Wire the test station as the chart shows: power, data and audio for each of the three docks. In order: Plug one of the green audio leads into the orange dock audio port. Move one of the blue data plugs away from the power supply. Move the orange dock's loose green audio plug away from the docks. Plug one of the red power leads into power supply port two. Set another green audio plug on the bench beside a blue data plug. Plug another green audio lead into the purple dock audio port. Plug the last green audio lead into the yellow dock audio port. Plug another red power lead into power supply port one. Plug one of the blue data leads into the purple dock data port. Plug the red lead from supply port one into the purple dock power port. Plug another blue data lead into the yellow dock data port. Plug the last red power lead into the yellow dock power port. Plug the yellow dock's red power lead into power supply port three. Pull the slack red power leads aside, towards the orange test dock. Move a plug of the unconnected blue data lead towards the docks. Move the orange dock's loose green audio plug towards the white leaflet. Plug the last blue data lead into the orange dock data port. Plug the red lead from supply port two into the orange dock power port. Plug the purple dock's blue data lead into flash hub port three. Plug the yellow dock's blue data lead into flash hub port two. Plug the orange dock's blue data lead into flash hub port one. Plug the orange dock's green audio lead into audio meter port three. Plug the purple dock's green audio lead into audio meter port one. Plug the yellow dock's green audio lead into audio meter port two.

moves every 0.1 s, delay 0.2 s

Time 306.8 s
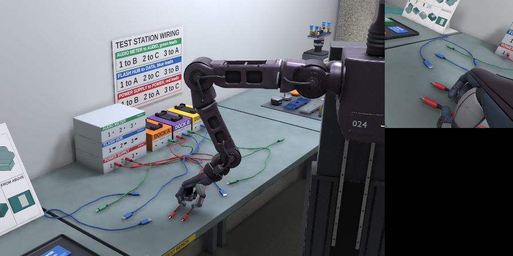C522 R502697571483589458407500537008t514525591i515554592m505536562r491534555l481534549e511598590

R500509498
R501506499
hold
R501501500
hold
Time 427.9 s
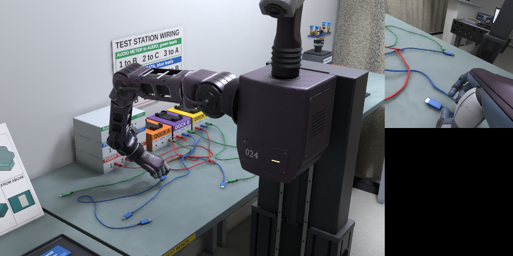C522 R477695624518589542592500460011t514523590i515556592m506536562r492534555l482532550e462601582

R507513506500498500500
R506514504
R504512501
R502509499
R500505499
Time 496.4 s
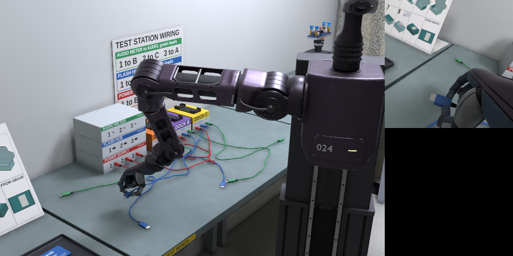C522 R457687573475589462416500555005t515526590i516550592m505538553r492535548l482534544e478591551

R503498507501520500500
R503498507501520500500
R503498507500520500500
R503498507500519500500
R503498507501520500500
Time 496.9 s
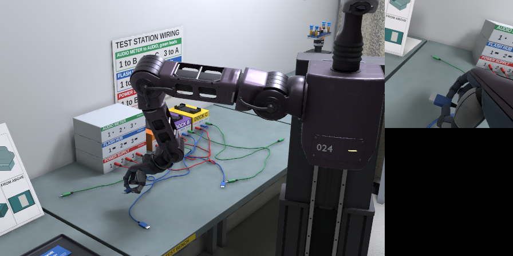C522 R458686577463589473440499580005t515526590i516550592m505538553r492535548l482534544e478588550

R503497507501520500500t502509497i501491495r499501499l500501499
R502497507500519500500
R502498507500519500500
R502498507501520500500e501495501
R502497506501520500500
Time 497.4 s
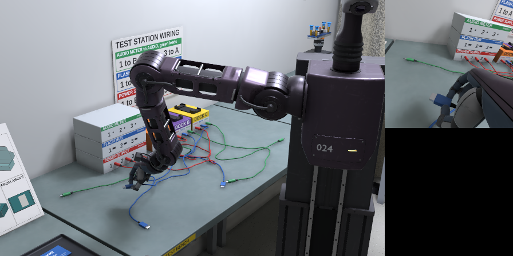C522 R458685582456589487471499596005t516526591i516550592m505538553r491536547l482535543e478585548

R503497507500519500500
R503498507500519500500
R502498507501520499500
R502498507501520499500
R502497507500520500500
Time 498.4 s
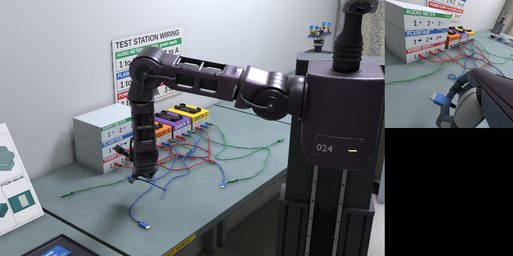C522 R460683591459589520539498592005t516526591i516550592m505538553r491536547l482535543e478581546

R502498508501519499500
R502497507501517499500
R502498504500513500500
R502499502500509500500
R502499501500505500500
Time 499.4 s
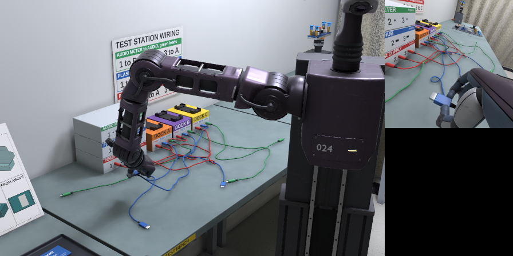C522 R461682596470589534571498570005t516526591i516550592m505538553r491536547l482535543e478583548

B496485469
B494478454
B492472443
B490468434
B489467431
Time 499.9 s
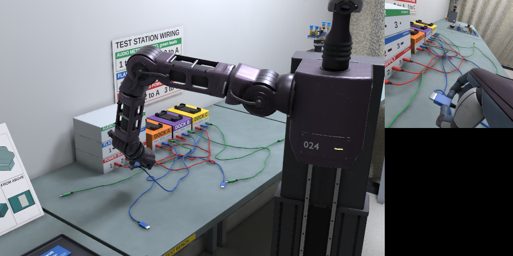C522 R461682614474589537578497562005t516526591i516550592m505538553r491536547l482535543e475584561

B490467431
B491470436
B492474446
B494480459
B497488475
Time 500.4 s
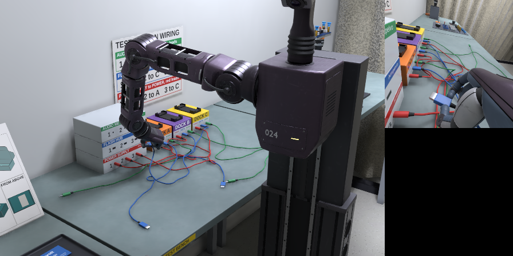C522 R470682656484589542591498541005t516526591i516550592m505538553r491536547l482535543e469583601

hold
hold
hold
hold
hold
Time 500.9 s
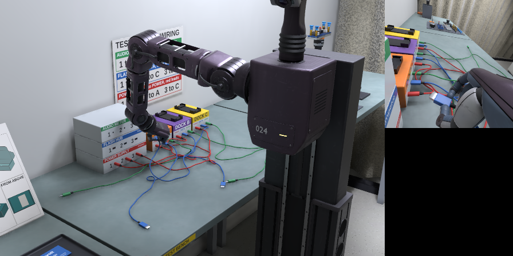C522 R474682666486589543594498535005t516526591i516550592m505538553r491536547l482535543e470583615

hold
hold
hold
hold
hold
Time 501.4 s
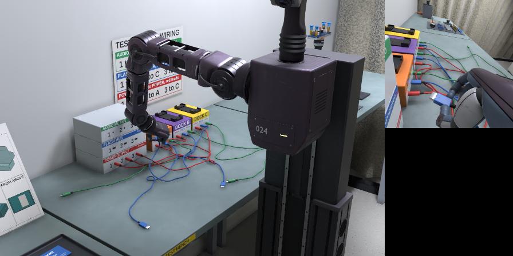C522 R473682666486589543594498535005t516526591i516550592m505538553r491536547l482535543e470583615

R500499497500498500500
R500498495500496500500
R499496492500493500500
R498494489500489500500
R497493487500485500500
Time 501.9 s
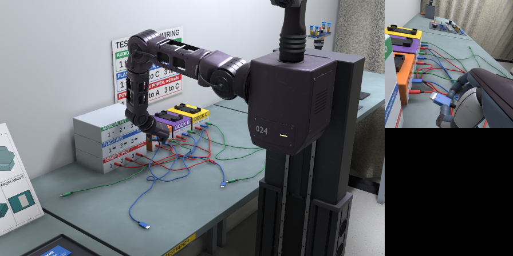C522 R473682665485589542592498539005t516526591i516550592m505538553r491536547l482535543e470583614

R497493485500483500500
R495494486500484500500
R494496489500485500500
R490500494500488500500
R489503499500491500500
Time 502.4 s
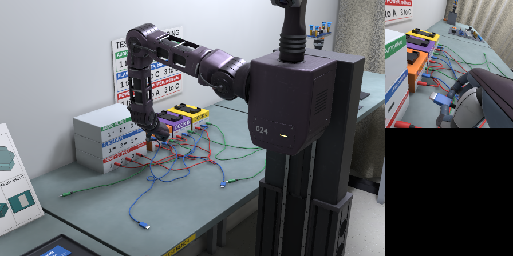C522 R471679659475589537579497561005t516526591i516550592m505538553r491536547l482535543e469578611

R488506504500495500500
R489507507
R491506506
R494503504
R498501501
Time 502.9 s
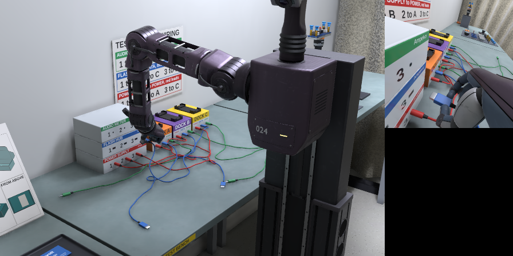C522 R465681660471590533572497570005t516526591i516550592m505538553r491536547l482535543e469579612

R500500499501499500500
Rt499509496
hold
hold
hold
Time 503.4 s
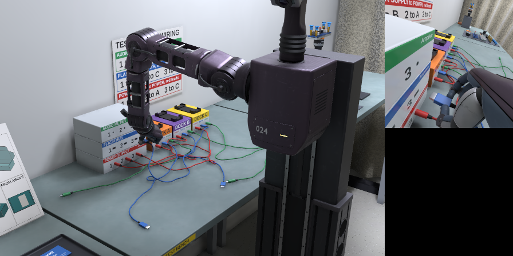C522 R463682661471589534571497570005t516526591i516550592m505538553r491536547l482535543e469581612

R500500500500498501500
R499500501500496501500
R499500501501494501500
R498500502502493501500
R498501502502494501500
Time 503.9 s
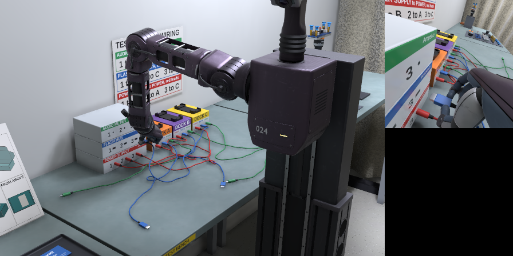C522 R463682661469589533569498573005t515526591i516550592m505538553r491536547l482535543e469581612

R498500501501495500500
hold
R500499499
hold
hold
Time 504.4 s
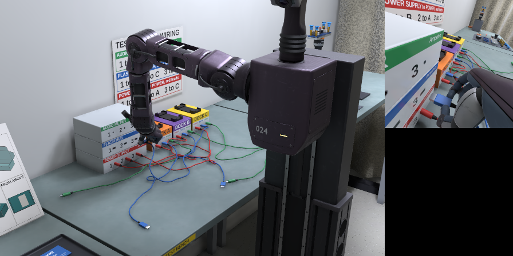C522 R462683662466588532562496578005t515526591i516550592m505538553r491536547l482535543e469582612

R499500500500501501500
R498500501500502501500
R496500503500503500500
R495499503500503500500
R495499503
R496500503
R496500503
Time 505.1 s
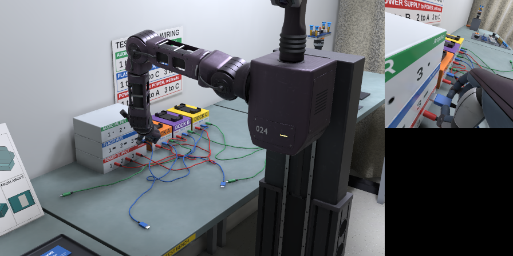C522 R460683663466588533565497576005t515526591i516550592m505538553r491536547l482535543e469583613

R497499502
R497499501
R498499501
hold
hold
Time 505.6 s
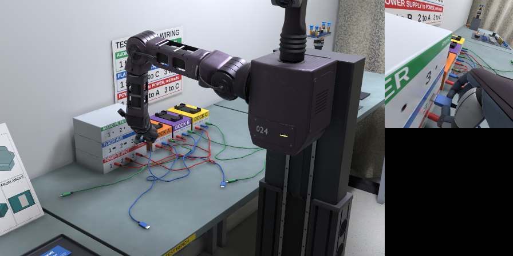C522 R458683665466588533566497575005t514526591i516550592m505538553r491536547l482535543e469583613

hold
R497499500t503511495i502488493
R496499501500501500500t504518490i504482487m500500501r500500501l500500501
R495499501t505524485i505478482
R494499502499502501500
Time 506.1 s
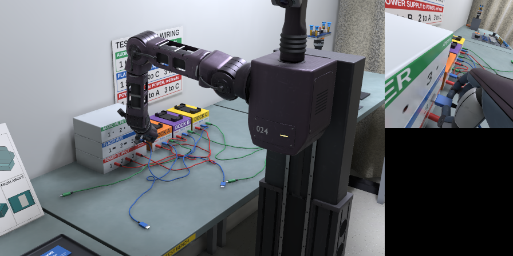C522 R458683665466588533566497575005t514526591i516550592m505538553r491536547l482535543e469584613

R493499503t505525485i506477482m500500499r500500499l500500499
R492498503499502501500
R492498503
R492498503500501501500
hold
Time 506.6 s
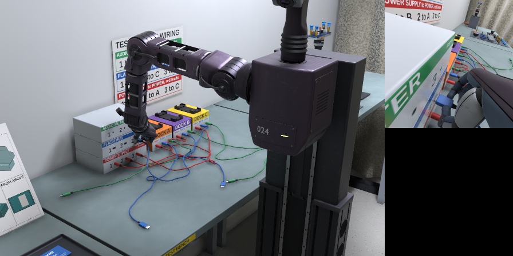C522 R457683665467589532568499573005t513526591i515550592m505538553r491536547l481535543e469584613

hold
hold
hold
R495499503498499502500
R494498503497499504500
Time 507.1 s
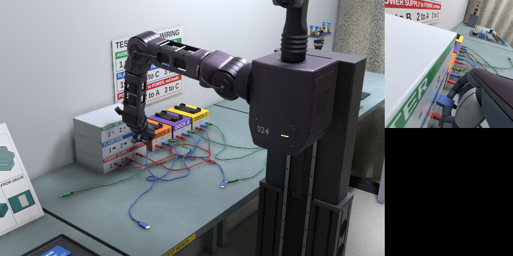C522 R456683666467588533569499572005t513527591i515550592m505538553r491536547l481535542e469584613

R494498504498500503500
R493498504500500500500
R494499504504500497500
R494499504506500495500t506524483
R494500503505500496500
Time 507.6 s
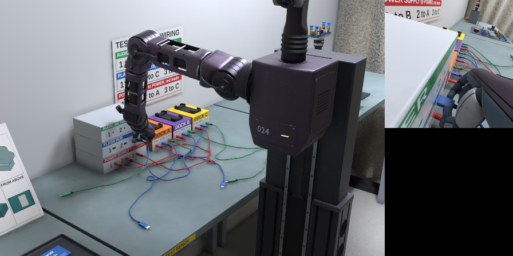C522 R456682666465589530569502572005t512527591i515550592m505538553r491536547l481535542e469583613

R494499503
R495499503500499502500
R495499503498499503500
R494498503498499502500
R494498502499500501500
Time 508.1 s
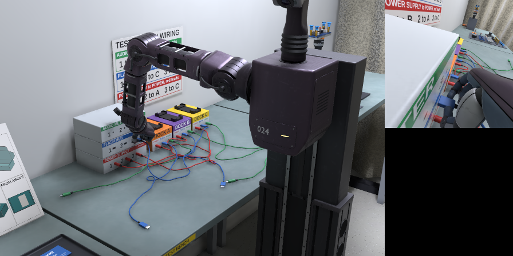C522 R456683667468588534569497572005t511527591i515551592m505538553r491536547l481535542e469585613

hold
R495499502
hold
Rt507520488i505479485
R496499501t507517490i504482488
R499499500t507514492i504484490
R501500499t506513493i503485491
R503500498t506512494i503487492
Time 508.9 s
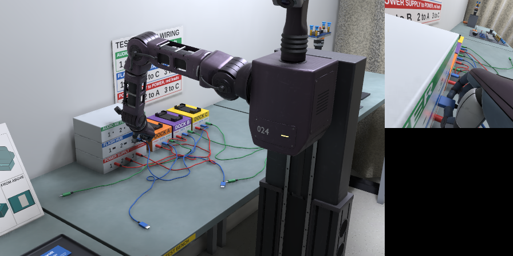C522 R456682667467588533569499572005t510527591i515551592m505538553r491536547l481535542e469584613

R504500497t505511495i502488493
R504499497
Rt503510496i502489494
Ri502490494
hold
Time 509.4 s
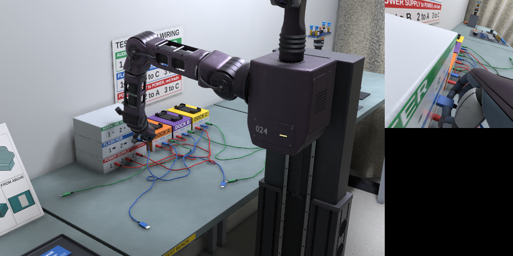C522 R456683666466588533569499573005t513526591i515550592m505538553r491536547l481535542e469583613

Rt502510496
Rt501508497i501493496
Rt500503499i500497499
Rt500499500i500501500
Rt500497500i500503500
Rt500495500i500505499
hold
Rt500499500i499504500m500499502r500500501l500500501
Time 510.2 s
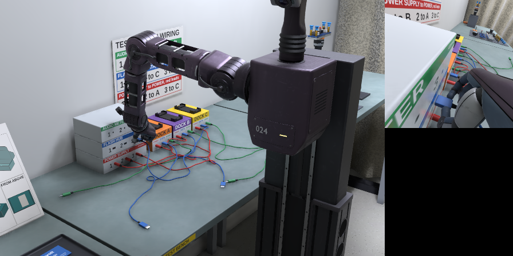C522 R457683666466588533569499572008t514524591i515551592m505538553r491536547l481535542e469583613

Rt500502500m500499506r500498505l501498504
Rm500499507r500499504l501499503
Rt501502500m500499506r500498504l501499505
Rm500500504r500500504
Rr500500504l500499503
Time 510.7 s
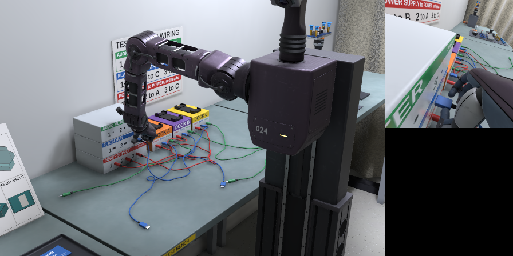C522 R457683666466588533569499572012t513522591i514556592m505536558r491534550l482533545e469583613

Rm500501502l500500501
Rl500500501
hold
hold
R502496498
R503493497
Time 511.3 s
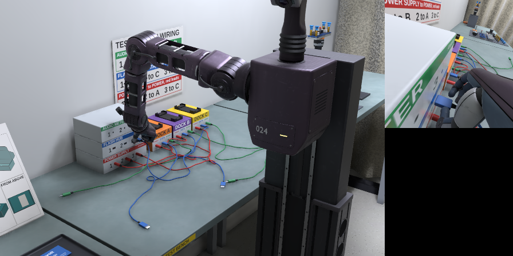C522 R457683666466588533569499572011t514523591i514556592m505537562r491534555l482533550e469583613

R507487494
R510482491
R515480488
R516481487
R514484489
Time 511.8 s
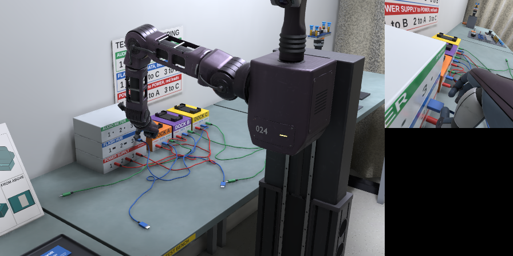C522 R460677664466588533569500573011t514523591i514556592m505537562r491534555l482533550e469578611

R510489492
R505495495
hold
hold
hold
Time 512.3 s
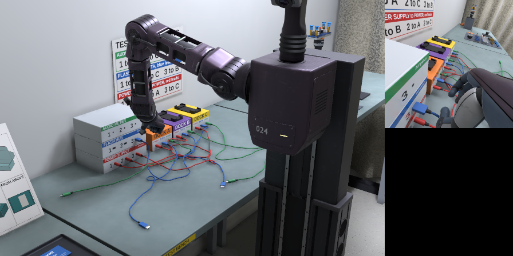C522 R465671660466588533569500572011t514523591i514556592m505537562r491534555l482533550e469571608

R501499499 B498501501
B493505504
B486510509
B479515514
B472520519
B465524523
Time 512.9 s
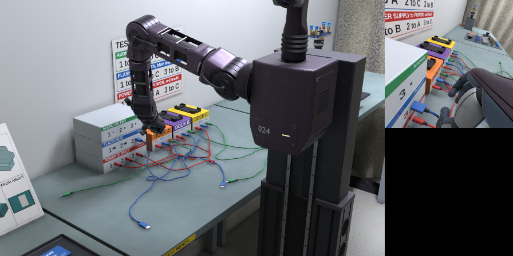C522 R466672659466588532568499573011t514523591i514556592m505537562r491534555l482533550e472571608

B459527526
B454531529
B450534532
B446536535
B444537536
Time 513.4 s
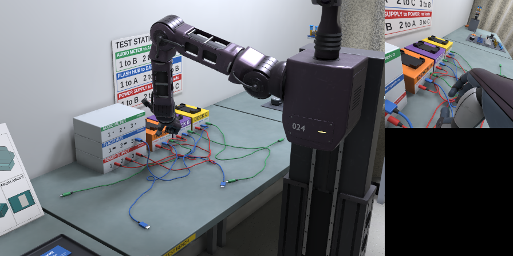C522 R480671657463588529561499579011t514523591i514556592m505537562r491534555l482533550e491571606

B443538536
B442538537
B443537537
B445537536
B447536534
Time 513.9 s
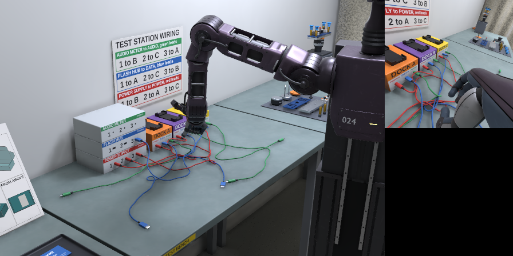C522 R503671656460588524550499587011t514523591i514556592m505537562r491534555l482533550e519571606

B451533531
B455530529
B461526525
B466523522
B473518517
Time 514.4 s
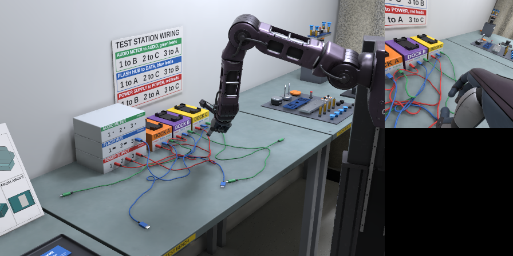C522 R523671657457588518538500592011t514523591i514556592m505537562r491534555l482533550e545571610

B480514513
B488509508
B494504504
hold
hold
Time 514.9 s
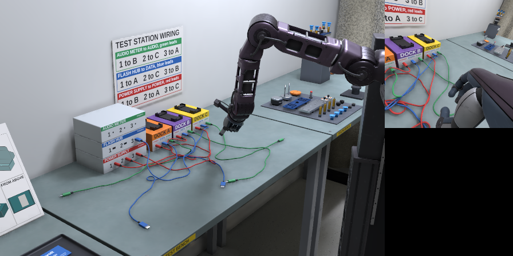C522 R532671659456588516533500594011t514523591i514556592m505537562r491534555l482533550e558571614

hold
hold
R502499498500498500500
R501501496500496500500t500499500i500501500
R501502493500493500500
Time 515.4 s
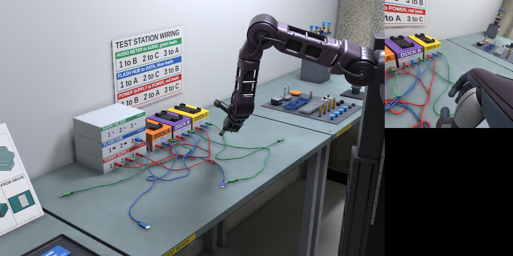C522 R532671659456588516533499595011t514523591i514556592m505537562r491534555l482533550e558571614

R502503491500490500500t500498499
R502504489500486500500
R502504488500483500500t500498500i500501500
R502505486500482500500
R502505485500481500500
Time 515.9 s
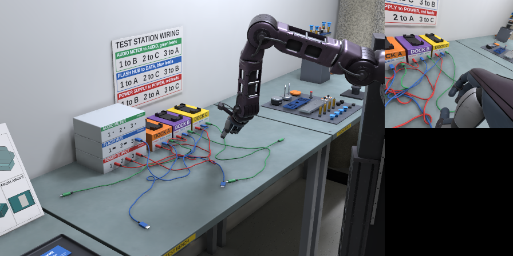C522 R532673655454588509518499598013t514522590i514557592m505537562r491534555l482533550e558571615

R502506484500481500500
R502505485499481500500
R501505485499481500500
R501505485500481500500
R502506484500482500500
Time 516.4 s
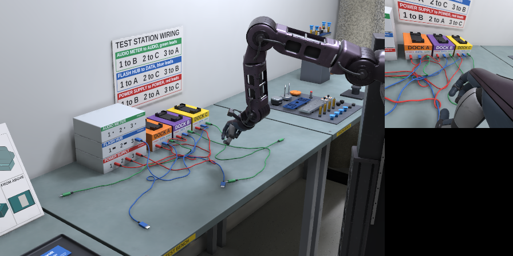C522 R533676648454589494485499599015t514520591i514558592m505537562r491534555l482533550e558573617

R502505484500482500500
R501505485500481500500
R501505485500481500500
R501505485500481500500
R501505485500481500500
